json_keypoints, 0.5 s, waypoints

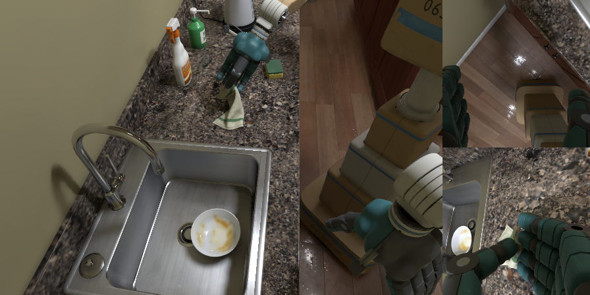R 498 -446 993, 66 -6 -75, -58 -67 -46, 0, tips 0 -11 176, 43 13 182, 14 13 182, -14 13 182, -43 13 182. L 651 242 1036, 0 0 -100, 0 -100 0, 156, tips 0 97 180, 43 -93 183, 14 -93 183, -14 -93 183, -43 -93 183. Camera 974 258 1650, -32 -56 -77, -81 58 -8
{"right": {"points": [419.3, -439.5, 1083.5, 504.0, -439.6, 997.9, 492.4, -453.0, 988.8], "thumb": [0.0, -11.1, 176.1], "index": [42.7, 13.3, 181.9], "middle": [14.2, 13.3, 181.9], "ring": [-14.2, 13.3, 181.9], "little": [-42.7, 13.2, 181.9]}, "left": {"points": [651.6, 241.8, 1156.3, 651.3, 153.8, 1036.1, 651.2, 330.2, 1036.4], "thumb": [0.0, 96.6, 180.2], "index": [42.7, -93.4, 183.4], "middle": [14.2, -93.4, 183.4], "ring": [-14.2, -93.4, 183.4], "little": [-42.7, -93.4, 183.4]}}

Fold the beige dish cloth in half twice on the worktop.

{"right": {"points": [396.4, -445.4, 1071.3, 476.4, -444.1, 981.2, 463.7, -456.6, 972.1], "thumb": [0.0, -0.8, 171.6], "index": [42.7, 8.1, 179.9], "middle": [14.2, 8.1, 180.0], "ring": [-14.2, 8.1, 180.0], "little": [-42.7, 8.1, 179.9]}, "left": {"points": [651.1, 241.7, 1156.7, 650.9, 153.8, 1036.5, 650.8, 330.2, 1036.8]}}
